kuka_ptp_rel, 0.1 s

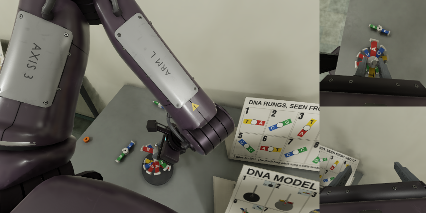R joints 35 108 -42 65 3 58 -105, 510 -668 456, 91 36 -20, 41 -80 43, 110. L joints 136 4 -122 129 -67 37 119, 296 126 175, -9 45 -89, 98 19 0, 27. Torso joints 689. Base. Head 26 47. Camera 126 32 620, 61 30 -73, 44 -90 0

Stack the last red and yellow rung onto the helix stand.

R: PTP_REL {A1 -0.05, A2 -0.01, A3 0.06, A4 -0.01, A5 -0.01, A6 -0.01, A7 -0.01}
L: PTP_REL {A1 -0.45, A2 -0.18, A3 -0.33, A4 -0.16, A5 0.14, A6 -0.49, A7 0.05}
L: GRIP(0.0)
